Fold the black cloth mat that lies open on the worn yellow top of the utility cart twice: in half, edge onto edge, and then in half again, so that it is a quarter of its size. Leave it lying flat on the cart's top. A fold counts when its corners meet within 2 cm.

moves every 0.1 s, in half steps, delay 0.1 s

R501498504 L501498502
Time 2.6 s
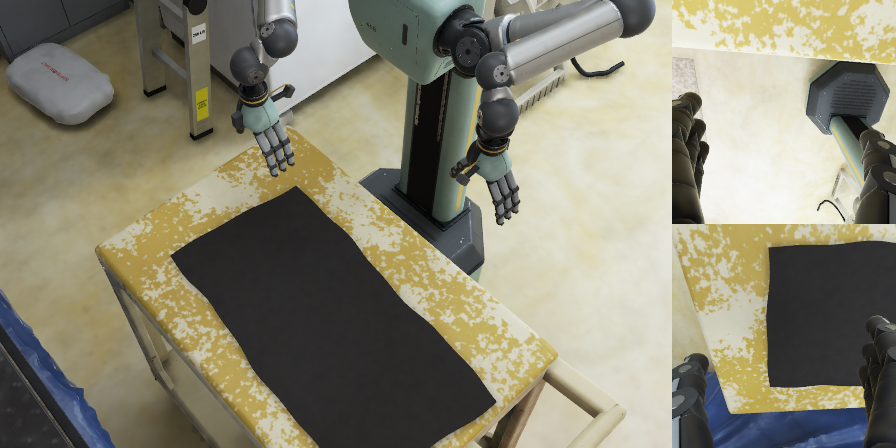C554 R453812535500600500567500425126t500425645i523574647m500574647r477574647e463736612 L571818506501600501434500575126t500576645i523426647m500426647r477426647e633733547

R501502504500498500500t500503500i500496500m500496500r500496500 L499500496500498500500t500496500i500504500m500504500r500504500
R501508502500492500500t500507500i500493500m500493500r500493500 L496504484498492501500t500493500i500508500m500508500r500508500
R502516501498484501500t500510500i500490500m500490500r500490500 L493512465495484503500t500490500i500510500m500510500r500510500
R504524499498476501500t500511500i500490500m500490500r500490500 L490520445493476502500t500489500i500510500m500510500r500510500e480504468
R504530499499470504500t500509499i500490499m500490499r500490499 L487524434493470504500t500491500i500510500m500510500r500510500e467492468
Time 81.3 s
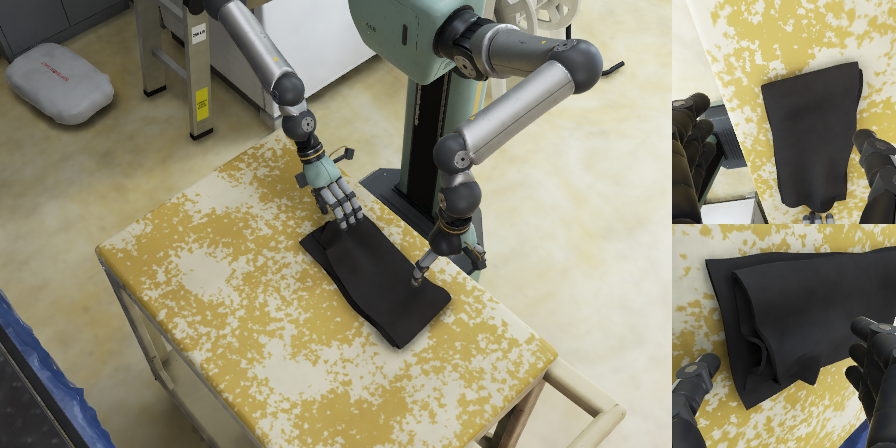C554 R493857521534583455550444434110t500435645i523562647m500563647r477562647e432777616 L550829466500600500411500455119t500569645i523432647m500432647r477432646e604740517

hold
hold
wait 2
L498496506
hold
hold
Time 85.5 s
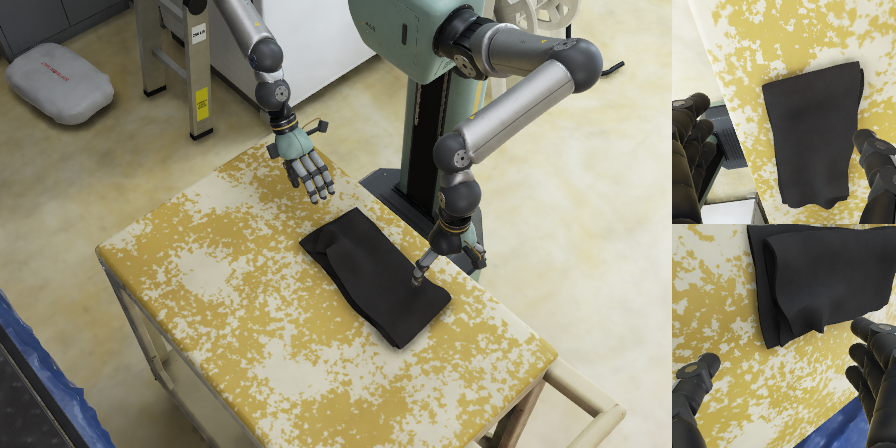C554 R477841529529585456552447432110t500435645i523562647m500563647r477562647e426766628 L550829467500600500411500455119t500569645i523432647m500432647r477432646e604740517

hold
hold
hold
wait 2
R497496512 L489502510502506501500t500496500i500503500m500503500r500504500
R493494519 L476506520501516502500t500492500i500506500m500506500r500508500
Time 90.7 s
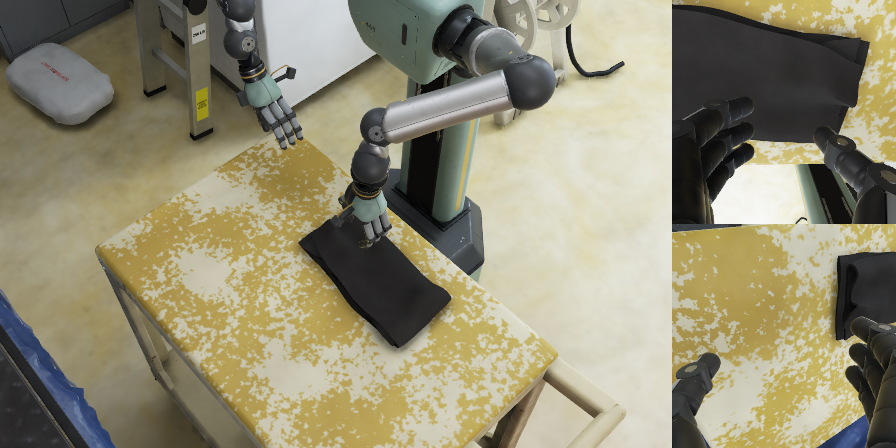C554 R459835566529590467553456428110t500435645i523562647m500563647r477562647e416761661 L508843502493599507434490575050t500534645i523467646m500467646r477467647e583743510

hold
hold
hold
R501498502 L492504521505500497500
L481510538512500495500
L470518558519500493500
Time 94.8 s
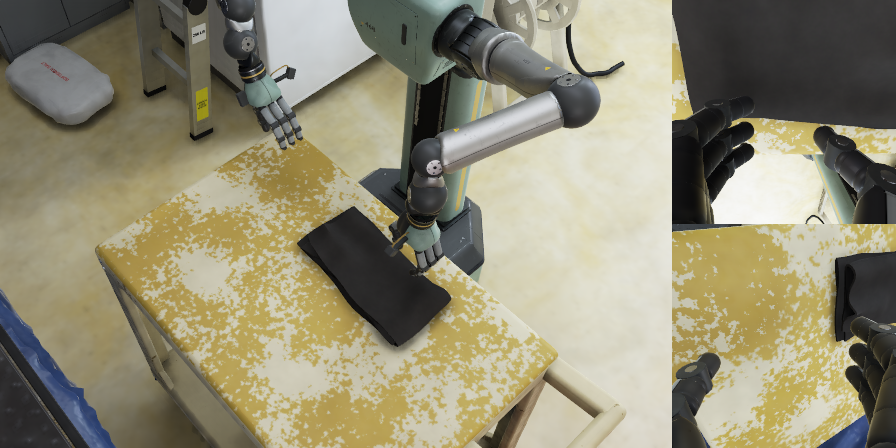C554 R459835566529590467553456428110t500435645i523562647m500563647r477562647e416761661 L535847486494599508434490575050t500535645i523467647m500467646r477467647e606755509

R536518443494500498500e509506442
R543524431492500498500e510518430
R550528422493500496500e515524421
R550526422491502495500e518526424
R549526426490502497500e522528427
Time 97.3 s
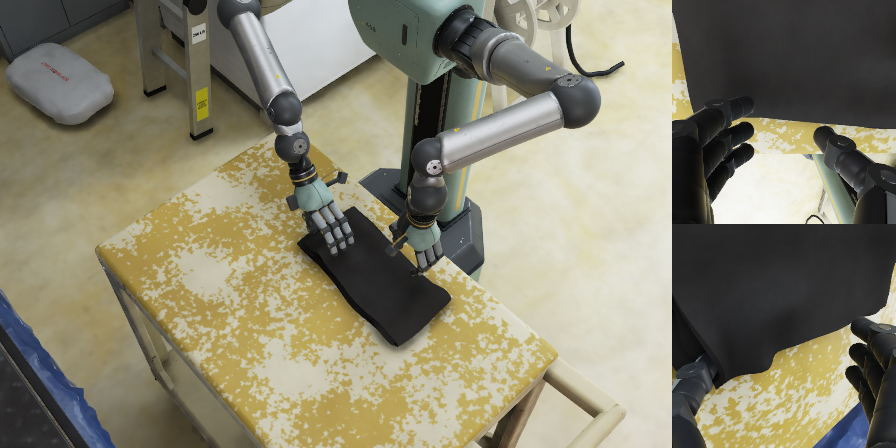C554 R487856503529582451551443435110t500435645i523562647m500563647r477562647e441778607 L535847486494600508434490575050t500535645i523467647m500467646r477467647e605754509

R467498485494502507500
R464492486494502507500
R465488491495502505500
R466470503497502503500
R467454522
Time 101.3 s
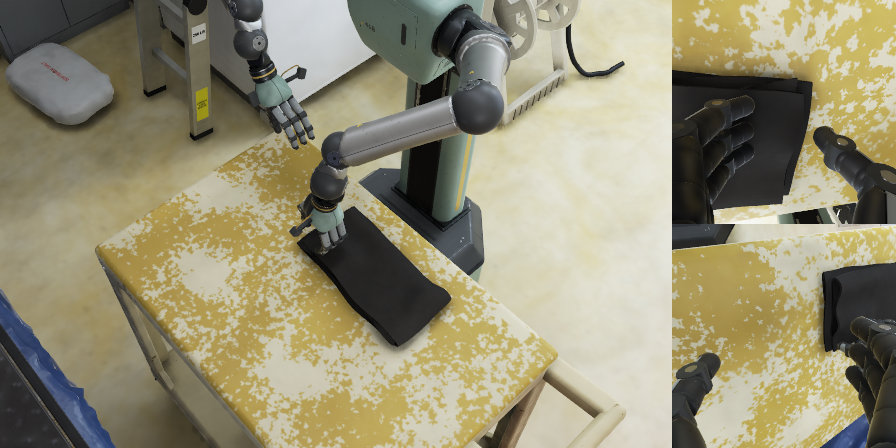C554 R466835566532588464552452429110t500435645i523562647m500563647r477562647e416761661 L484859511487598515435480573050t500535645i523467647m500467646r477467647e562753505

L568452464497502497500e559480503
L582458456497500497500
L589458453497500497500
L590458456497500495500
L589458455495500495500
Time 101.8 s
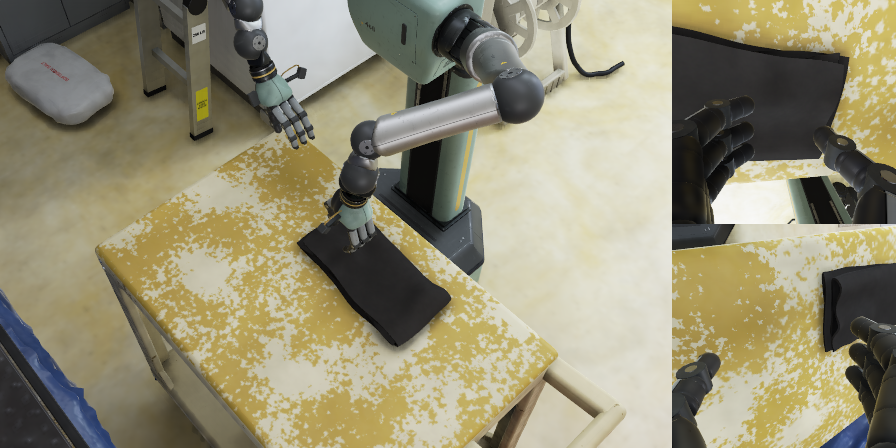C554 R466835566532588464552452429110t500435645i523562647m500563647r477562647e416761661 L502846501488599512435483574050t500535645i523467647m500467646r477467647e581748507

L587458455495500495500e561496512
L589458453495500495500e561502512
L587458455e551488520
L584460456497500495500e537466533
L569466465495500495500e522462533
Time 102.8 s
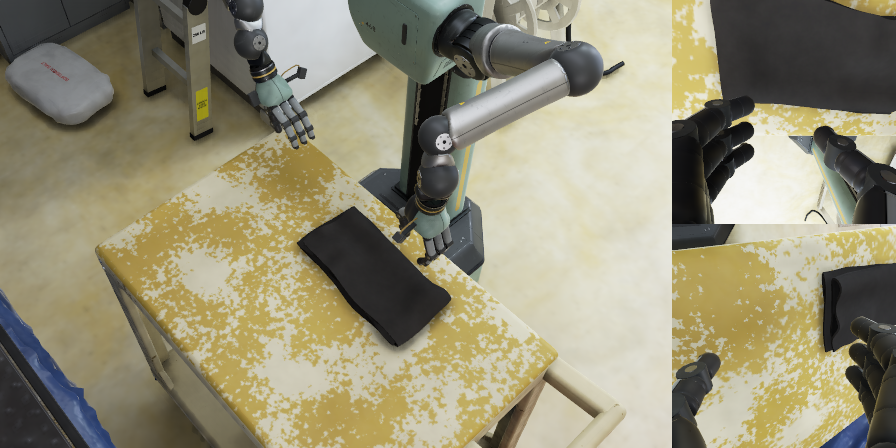C554 R466835566532588464552452429110t500435645i523562647m500563647r477562647e416761661 L537830482493599508434489575050t500535645i523467647m500467646r477467647e605741516

hold
hold
hold
hold
hold
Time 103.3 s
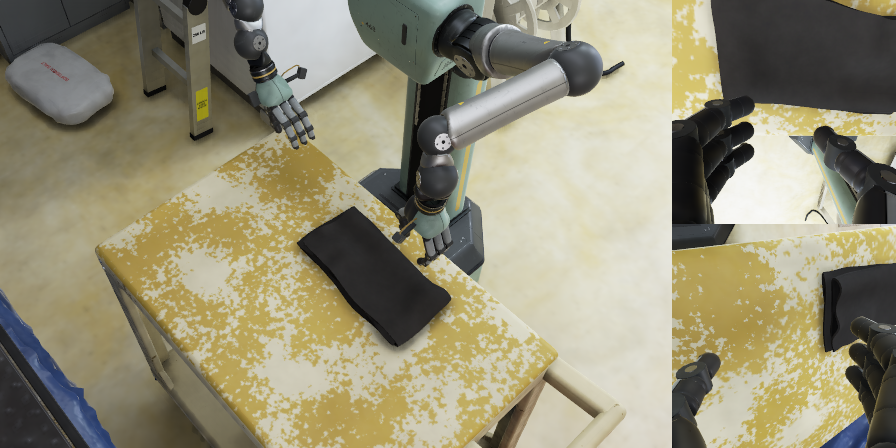C554 R466835566532588464552452429110t500435645i523562647m500563647r477562647e416761661 L537829482493599508434490575050t500535645i523467647m500467646r477467647e604741516

hold
hold
hold
hold
hold
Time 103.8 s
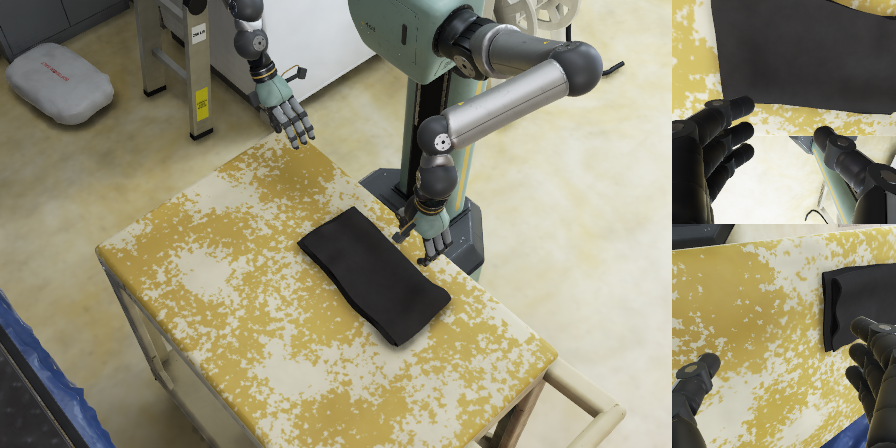C554 R466835566532588464552452429110t500435645i523562647m500563647r477562647e416761661 L537830482493599508434490575050t500535645i523467647m500467646r477467647e604741516

done
